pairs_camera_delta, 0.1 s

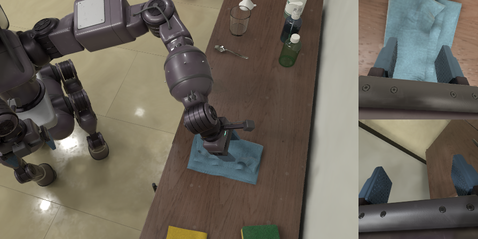R -401 85 832, 5 52 85, 88 -42 20, 94. L 152 84 905, 56 50 66, -28 86 -42, 60. Camera 1691, -5 -52 -85

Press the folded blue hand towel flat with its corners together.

R: position x=+0 y=+0 z=+0 | L: position x=-10 y=+9 z=+16 rotation rx=+1.4 ry=-2.1 rz=+1.8 grip=+34
